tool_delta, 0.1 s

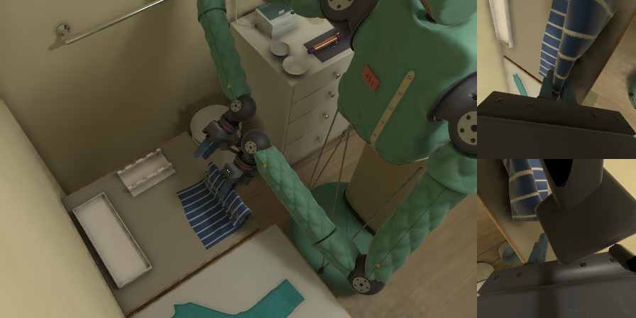R -115 1301 821, -64 64 -42, -54 -77 -35, 36. L -37 1334 693, -46 79 -40, 67 60 43, 14. Base. Camera 2224, 0 85 53, 100 0 0

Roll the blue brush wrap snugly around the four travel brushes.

R500500500 L500494500485499501497
